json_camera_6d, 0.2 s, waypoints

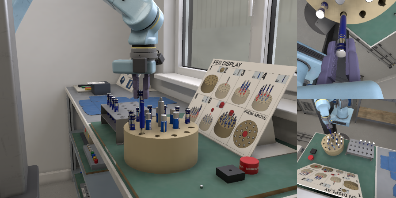R -12 -13 729, 0 98 20, 97 4 -24, 14. Camera 350, 0 -98 -20
{"arm": {"position": [-0.012, -0.013, 0.729], "rotation": [0.248, -0.191, 0.950, 0.969, 0.045, -0.244], "gripper": 0.014}}

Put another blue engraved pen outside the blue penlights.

{"arm": {"position": [-0.012, -0.007, 0.730], "rotation": [0.248, -0.191, 0.950, 0.969, 0.045, -0.244], "gripper": 0.009}}
